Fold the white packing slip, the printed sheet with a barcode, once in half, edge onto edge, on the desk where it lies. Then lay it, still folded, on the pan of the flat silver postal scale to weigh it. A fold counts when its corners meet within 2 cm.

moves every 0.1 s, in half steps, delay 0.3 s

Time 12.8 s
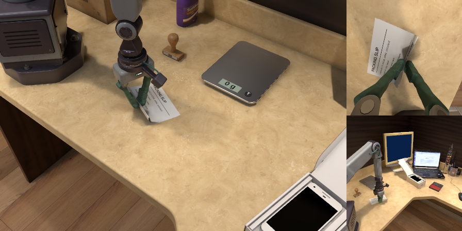C547 R477668419500600499416500447001

R576416537510488490500
R582438539510486490500
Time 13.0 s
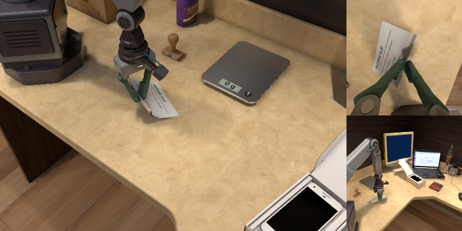C547 R479661420501600500416501446001

R591452544512486487500
R598466544512486487500
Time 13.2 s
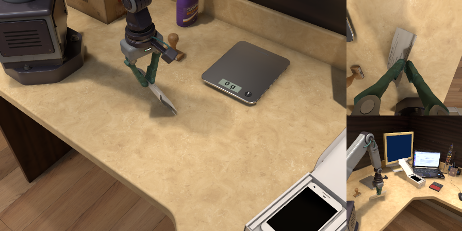C547 R487651424504600504418506442001

R598480544510486490500
R600488546510486490500
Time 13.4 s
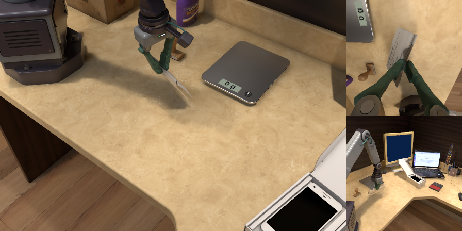C547 R497646428508599508422511439001

R600498546512488487500
R602510543512488487500
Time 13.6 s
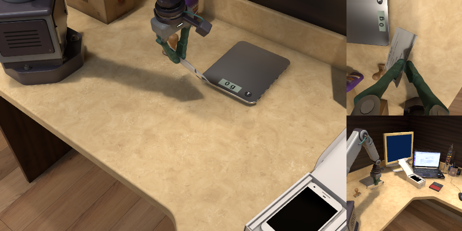C547 R507644433511599512426516435001

R602520543510486488500
R597532540510486488500
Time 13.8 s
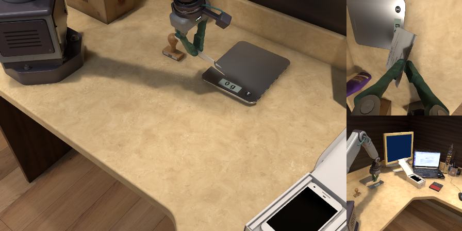C547 R518643438514598517430522432001

R587546534510490488500
R573558525506494490500
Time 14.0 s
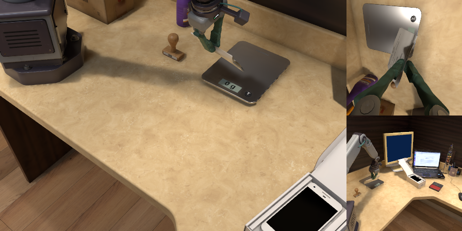C547 R531646444518596522435528429001

R552568515503496495500
R528568504
